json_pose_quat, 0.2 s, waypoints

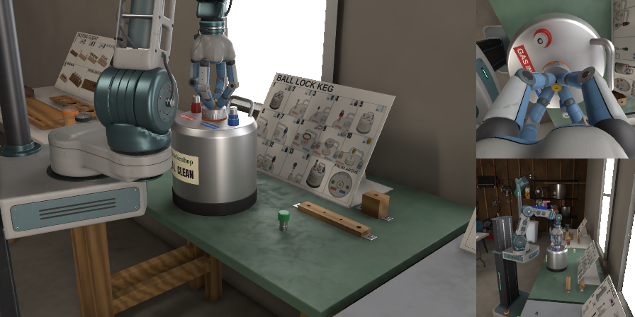R 384 126 260, 0 0 -100, 70 -71 0, 12, tips 0 -14 157, 16 0 157, 0 18 157, -16 0 157. Base. Camera -65 -1020 554, 39 86 -34, 91 -41 1
{"arm": {"position": [0.384, 0.126, 0.260], "rotation": [0.001, 0.926, 0.378, -0.001], "gripper": 0.012, "thumb": [0.000, -0.014, 0.157], "index": [0.016, 0.000, 0.157], "middle": [0.000, 0.018, 0.157], "ring": [-0.016, 0.000, 0.157]}, "base": [0.000, 0.000, 0.000]}

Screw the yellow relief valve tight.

{"arm": {"position": [0.386, 0.124, 0.261], "rotation": [0.001, 0.959, 0.283, -0.001], "gripper": 0.000, "thumb": [0.000, 0.000, 0.150], "index": [-0.004, 0.000, 0.145], "middle": [0.000, -0.004, 0.146], "ring": [0.003, 0.000, 0.146]}}
